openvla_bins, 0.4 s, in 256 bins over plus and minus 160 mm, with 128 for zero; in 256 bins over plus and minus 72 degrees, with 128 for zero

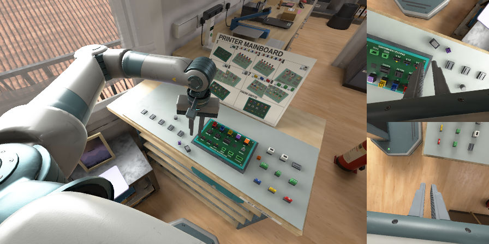R 433 188 280, 0 63 77, 58 -63 52, 13. L 47 38 616, 1 62 78, -99 -10 10, 19. Base. Camera 1425, 0 -63 -78

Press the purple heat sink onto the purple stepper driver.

128 128 128 128 128 128 26 99 144 140 128 120 119 38 128 128 128
